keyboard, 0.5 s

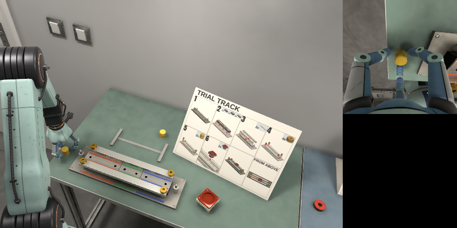R -381 986 734, 0 100 0, 70 0 -71, 45, tips 0 -31 146, 26 14 146, -26 15 146. Base. Camera 1011, 4 71 70, 100 -6 0

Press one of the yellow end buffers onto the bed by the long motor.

> f1 x9 thumb 0 5 0 index -5 -2 0 middle 4 -2 0
